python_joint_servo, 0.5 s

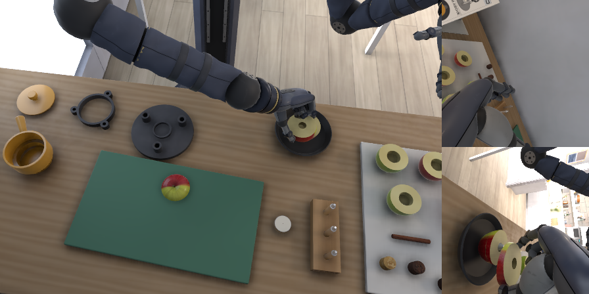R joints 89 7 -116 86 -35 19 67, 469 178 91, 40 47 -79, -71 70 7, 45, tips 15 7 124, 14 88 125, 6 45 64, -10 42 58, -22 41 52. L joints 8 22 45 126 69 -83 81, 476 371 322, 58 -82 -1, -75 -53 39, 96, tips 15 12 123, 21 -106 124, 4 -106 125, -13 -107 122, -28 -104 102. Torso joints 760. Camera 868 -56 797, -44 5 -90, 5 100 3
right.servo_j([1.548, 0.127, -2.024, 1.496, -0.618, 0.334, 1.164])
right.gripper.move(0.045)
right.move_thumb(0.015, 0.007, 0.124)
right.move_index(0.014, 0.088, 0.125)
right.move_middle(0.006, 0.045, 0.064)
right.move_ring(-0.010, 0.042, 0.058)
right.move_little(-0.022, 0.041, 0.052)
left.servo_j([0.142, 0.380, 0.779, 2.195, 1.206, -1.446, 1.416])
left.gripper.move(0.096)
left.move_thumb(0.015, 0.012, 0.123)
left.move_index(0.021, -0.106, 0.124)
left.move_middle(0.004, -0.106, 0.125)
left.move_ring(-0.013, -0.107, 0.122)
left.move_little(-0.028, -0.104, 0.102)
torso.move(0.760)

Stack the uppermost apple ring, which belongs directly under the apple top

right.servo_j([1.536, 0.061, -2.044, 1.495, -0.620, 0.282, 1.184])
right.gripper.move(0.030)
right.move_thumb(0.015, 0.015, 0.124)
right.move_index(0.015, 0.080, 0.125)
right.move_little(-0.021, 0.041, 0.052)
left.servo_j([0.142, 0.380, 0.780, 2.194, 1.207, -1.446, 1.415])
